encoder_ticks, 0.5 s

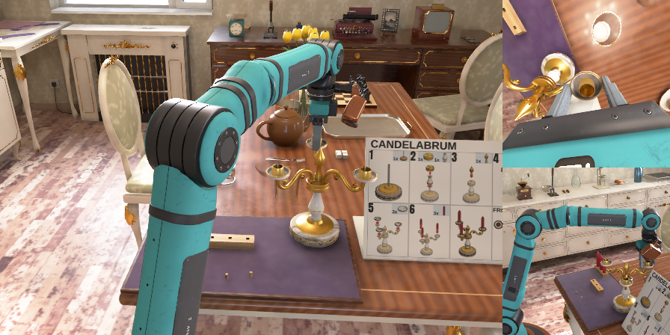R joints 49 14 79 0 86 71, 548 -562 229, 0 0 -100, 87 -50 0, 57. Camera -440 -2 730, 83 -31 -46, -35 -94 0
2607,2210,2949,2052,3030,2850,57

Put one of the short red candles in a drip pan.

2608,2210,2949,2052,3030,2855,72
